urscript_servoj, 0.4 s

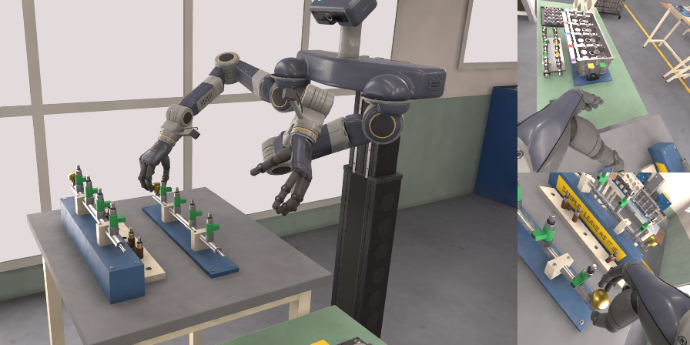R joints 73 99 -115 98 91 -28 7, 496 -330 93, -1 0 -100, 95 32 -1, 43, tips 15 17 124, 24 76 126, 6 76 126, -10 40 66, -22 39 59. L joints -46 67 56 124 -62 -97 49, 475 268 273, 66 -31 -68, -6 -93 36, 96, tips 15 12 123, 21 -106 124, 4 -106 125, -13 -107 122, -28 -104 102. Torso joints 638. Base. Camera 1065 1146 647, -52 -80 -31, -85 53 4
servoj([1.2724, 1.7286, -2.0055, 1.7138, 1.5962, -0.4826, 0.1166]) # right
rq_move(140) # right
set_thumb([0.015, 0.017, 0.124]) # right
set_index([0.024, 0.076, 0.126]) # right
set_middle([0.006, 0.076, 0.126]) # right
set_ring([-0.010, 0.040, 0.066]) # right
set_little([-0.022, 0.039, 0.059]) # right
servoj([-0.8015, 1.1700, 0.9743, 2.1633, -1.0798, -1.6907, 0.8542]) # left
rq_move(0) # left
set_thumb([0.015, 0.012, 0.123]) # left
set_index([0.021, -0.106, 0.124]) # left
set_middle([0.004, -0.106, 0.125]) # left
set_ring([-0.013, -0.107, 0.122]) # left
set_little([-0.028, -0.104, 0.102]) # left
set_torso([0.638])
set_base([0.000, 0.000, 0.0000])

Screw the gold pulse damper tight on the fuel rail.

servoj([1.3066, 1.4284, -1.6912, 1.5110, 1.8365, -0.9176, -0.7062]) # right
set_thumb([0.015, 0.018, 0.124]) # right
set_little([-0.021, 0.039, 0.059]) # right
servoj([-0.8004, 1.1703, 0.9748, 2.1622, -1.0792, -1.6904, 0.8540]) # left
